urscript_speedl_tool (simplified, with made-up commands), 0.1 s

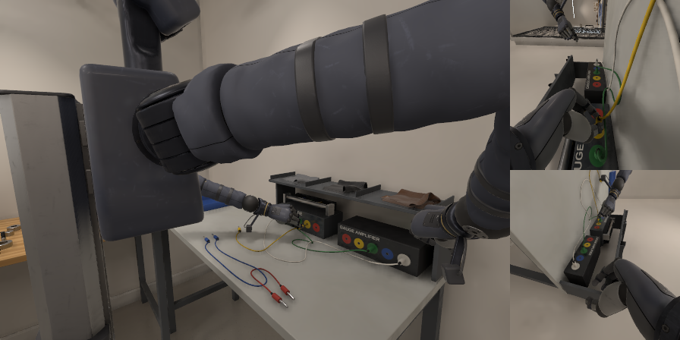R 420 263 515, 68 62 41, -51 0 86, 12, tips 14 28 124, 15 66 125, 7 43 74, -10 40 66, -22 39 60. L 171 386 948, 77 57 29, -53 31 79, 1, tips 16 -36 124, 16 -59 125, 6 -45 63, -10 -43 56, -22 -42 51. Base. Camera 432, 0 15 99, 100 2 0

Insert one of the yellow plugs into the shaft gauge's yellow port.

right: speedl(in_tool([0.000, 0.000, 0.000, 0.00, 0.00, 0.00]), a=5)
right: rq_move(222)
right: set_thumb([0.000, 0.000, 0.000])
right: set_index([0.000, 0.000, 0.000])
right: set_middle([0.000, 0.000, 0.000])
right: set_ring([0.000, 0.000, 0.000])
right: set_little([0.000, 0.000, 0.000])
left: speedl(in_tool([-0.008, 0.001, 0.010, 0.00, 0.00, 0.00]), a=5)
left: rq_move(255)
left: set_thumb([0.000, 0.000, 0.000])
left: set_index([0.000, 0.000, 0.000])
left: set_middle([0.000, 0.000, 0.000])
left: set_ring([0.000, 0.000, 0.000])
left: set_little([0.000, 0.000, 0.000])
set_base([0.000, 0.000, 0.00])
